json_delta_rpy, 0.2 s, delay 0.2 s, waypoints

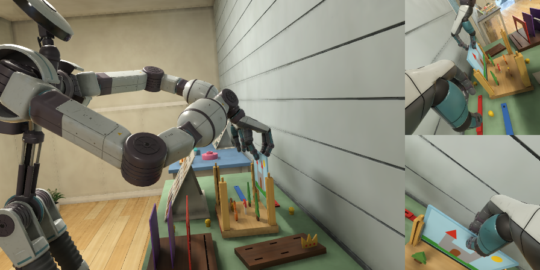R 816 8 1017, 5 0 -100, 100 5 5, 0, tips 22 47 153, 30 67 154, 5 66 154. L 795 296 1004, 4 -13 -99, -30 94 -14, 44, tips 21 -25 153, 29 -90 154, 6 -90 154. Base. Camera 555 -1224 1252, 4 99 -11, 100 -5 -9

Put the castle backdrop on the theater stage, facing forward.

{"right": {"position": {"x": -1.1, "y": -0.9, "z": -5.6}, "grip": 0.01, "thumb": {"thumb_x": 1.8, "thumb_y": 11.8, "thumb_z": -3.2}, "index": {"index_x": 0.2, "index_y": -7.2, "index_z": -2.2}, "middle": {"middle_x": 0.5, "middle_y": -4.3, "middle_z": -2.0}}, "left": {"position": {"x": 0.1, "y": -0.2, "z": 0.4}, "thumb": {"thumb_x": 0.1, "thumb_y": -0.1, "thumb_z": 0.0}, "index": {"index_x": -0.1, "index_y": 0.7, "index_z": 0.0}}, "base": {"forward": 0.2, "left": -0.3, "turn_left": 0.0}}
